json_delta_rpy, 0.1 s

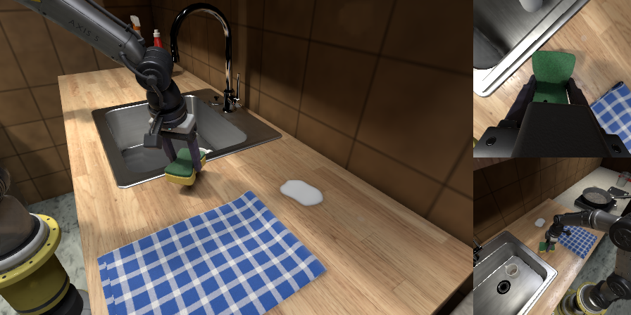R 374 -46 971, 19 18 -97, 68 -74 0, 48. Camera 215 -529 1320, 43 71 -56, 85 -52 0

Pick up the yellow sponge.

{"arm": {"position": {"x": 11.8, "y": -4.5, "z": 1.4}, "rotation": {"roll": 0.0, "pitch": 0.0, "yaw": -2.5}, "grip": 0.58}}
